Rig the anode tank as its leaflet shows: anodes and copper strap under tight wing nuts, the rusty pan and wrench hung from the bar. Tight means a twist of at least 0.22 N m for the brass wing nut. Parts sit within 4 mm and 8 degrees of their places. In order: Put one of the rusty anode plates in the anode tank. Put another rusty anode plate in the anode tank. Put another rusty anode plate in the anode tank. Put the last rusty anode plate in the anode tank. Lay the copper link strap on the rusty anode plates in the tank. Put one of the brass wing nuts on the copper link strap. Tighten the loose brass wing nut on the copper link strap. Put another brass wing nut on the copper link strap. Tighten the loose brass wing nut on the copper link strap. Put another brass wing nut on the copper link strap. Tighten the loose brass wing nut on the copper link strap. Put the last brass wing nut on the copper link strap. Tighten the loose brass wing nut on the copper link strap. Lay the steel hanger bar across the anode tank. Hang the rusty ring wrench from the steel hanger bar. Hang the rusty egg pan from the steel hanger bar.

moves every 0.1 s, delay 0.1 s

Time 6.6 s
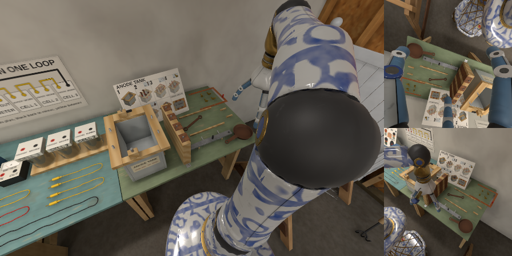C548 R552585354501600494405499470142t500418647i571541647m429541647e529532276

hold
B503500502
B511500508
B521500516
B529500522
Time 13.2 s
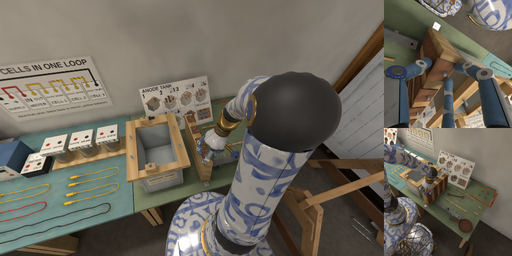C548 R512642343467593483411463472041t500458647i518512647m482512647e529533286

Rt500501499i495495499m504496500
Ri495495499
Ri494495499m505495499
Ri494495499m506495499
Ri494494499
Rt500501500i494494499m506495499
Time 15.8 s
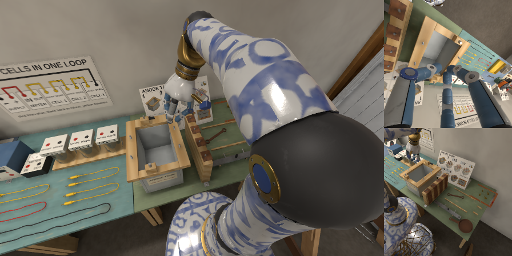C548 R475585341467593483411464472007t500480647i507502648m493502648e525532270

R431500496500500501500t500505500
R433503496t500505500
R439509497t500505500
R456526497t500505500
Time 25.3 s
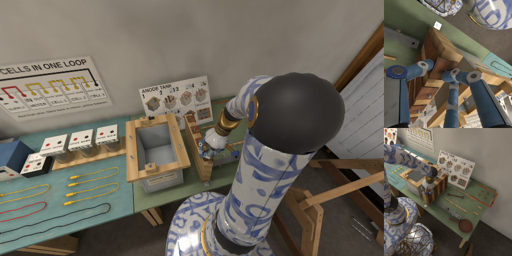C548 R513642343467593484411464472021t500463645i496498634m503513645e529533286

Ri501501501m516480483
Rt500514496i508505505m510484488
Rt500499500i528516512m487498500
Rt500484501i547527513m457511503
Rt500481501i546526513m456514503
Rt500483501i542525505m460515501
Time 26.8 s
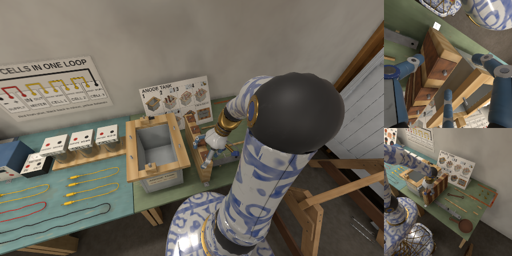C548 R513639343467593484411463473096t500444646i549528647m452528647e529532283

R505484501491524498500
R507491502487533496500
R509496503485538496500
R509499503485540496500
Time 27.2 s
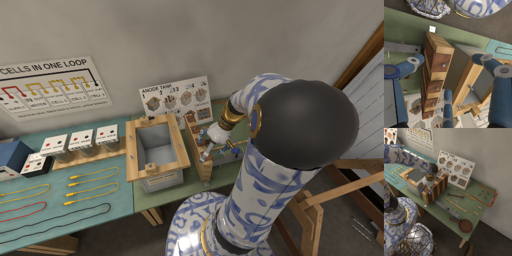C548 R516634344464592484407466514096t500444646i549528647m452528647e529532281

R509499503485539496500
R507499503488532496500
R505499502491523497500
R502499501495513499500
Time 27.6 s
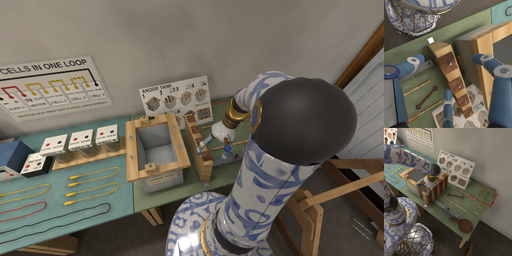C548 R521634345462591485426479563096t500444646i549528647m452528647e529532282

hold
hold
R499508501
R498517501501499500500
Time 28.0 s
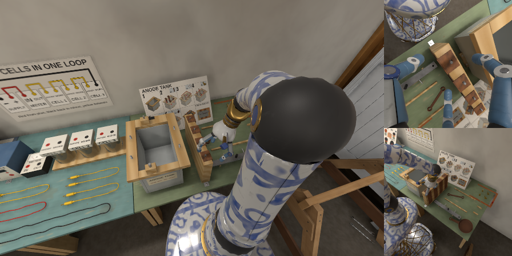C548 R521634345461591486431481569096t500444646i549528647m452528647e529532283

R498522502
R498521501
R498518501
R499515500
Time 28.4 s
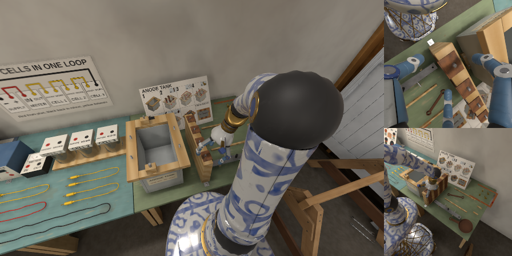C548 R520643346461591486430480569096t500444646i549528647m452528647e530534289

R500509500
hold
hold
hold
Rt500506500i495498500m504497500
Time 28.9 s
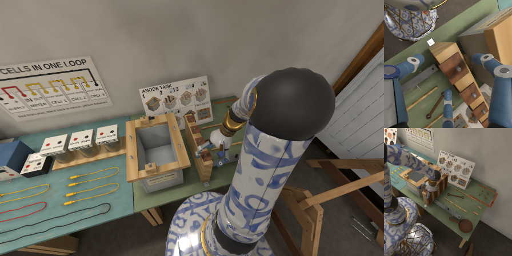C548 R520646346461591486430480569096t500444646i549528647m452528647e531534291

hold
Rm504498500
Rt500505500i496497500m504498500
Ri496497500m504498500
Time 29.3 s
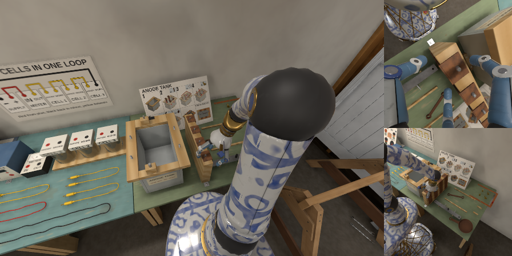C548 R520646346461591486430480569085t500450646i544525647m456525647e531534291

Rt500505500i496497500m504498500
Rt500505500i496498500m504498500
Rt500505500i496498500m504498500
Rt500505500i496498500m504497500
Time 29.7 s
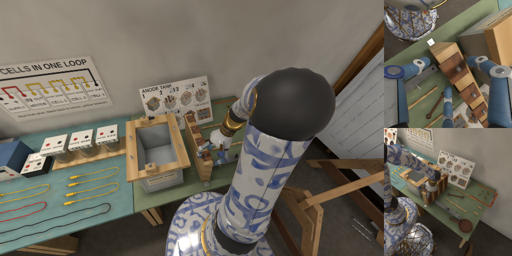C548 R520646346461591486430480569074t500457646i539522647m461523647e531534291

Rt500505500i496498500m504497500
Rt500505500i496498500m504497500
Rt500505500i496498500m505498500
Rt500505500i496498500m505498500
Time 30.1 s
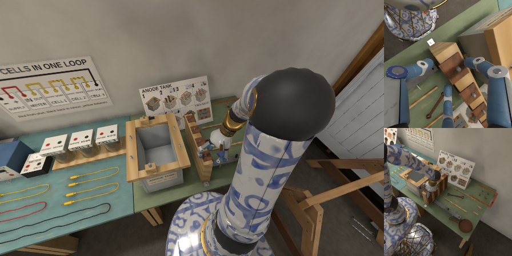C548 R520646346461591486430480569063t500463646i535520647m465520647e531534291

Rt500505500i499500500m505498500
Rt500505500m505497500
Rt500505500m504497500
Rt500505500m504497500
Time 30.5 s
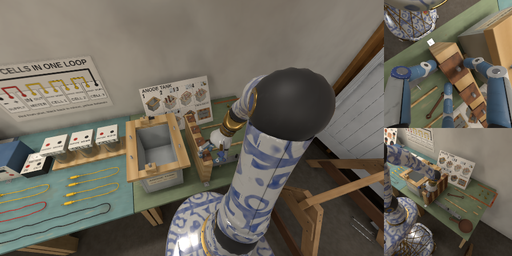C548 R520646346461591486430480569055t500468646i535520647m470517647e531534291

Rt500505500m505497500
Rt500499500
Rm505497500
Rm505497500
Rt500507498i493496498m507496497
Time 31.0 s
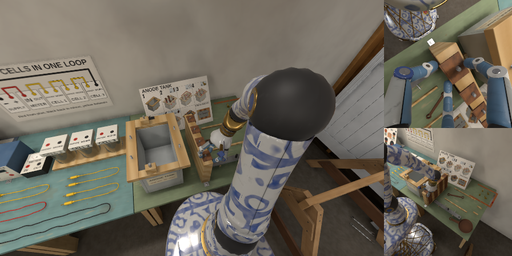C548 R520646346461591486430480569050t500470647i535521647m475514647e531534291

Ri492495498m507497497
hold
Rt500504499i493496499m507497497
Rt500505499i493496499m508496497
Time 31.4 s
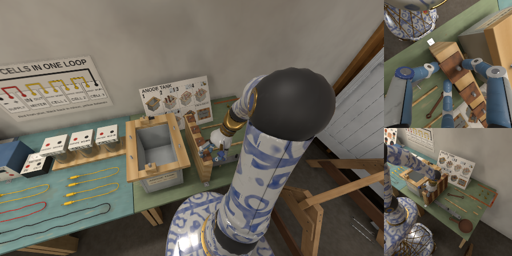C548 R520646346461591486430480569043t500474645i532518646m477512646e531534291

Rt500505498i492495498m509496496
R499499499t500506498i491495498m510495496
R499498499i490494497m511495495
R500496499t500506498i489493497m512495495
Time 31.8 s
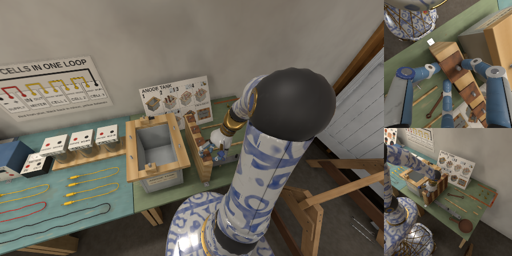C548 R520646346461591486430480569041t500476645i531518646m477511646e531534290

R500494499t500507497i487493496m513494494
R499494499t500508497i486492496m514494494
Rt500508497i485491495m515493493
Rt500509497i484491495m516493493
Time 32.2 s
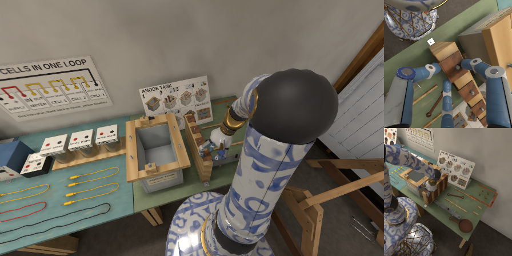C548 R520644346461591486430480569040t500477645i531518646m477510646e530534289

Rt500510496i483490494m517493492
Ri482490493m519492491
R499498499t500511495i481489492
R499497499t500512495i480488492m520491490
R499495499t500513494i479488491m521491489
R499495499t500513494i477487490m522490488
R499496498
